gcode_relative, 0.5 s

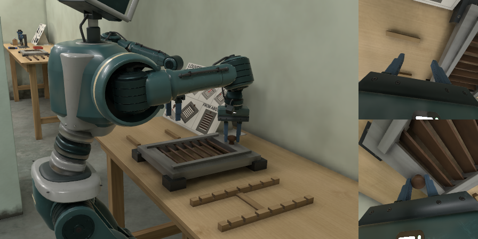R 533 0 870, 0 0 -100, -85 53 0, 32. L 410 235 914, 0 0 -100, 0 -100 0, 70. Base. Camera -291 -1083 1344, 46 84 -29, 88 -48 1

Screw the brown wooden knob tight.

T1 G91 G1 X-0.3 Y0.0 Z-1.1 A-0.1 B0.0 C-3.2 S0.0
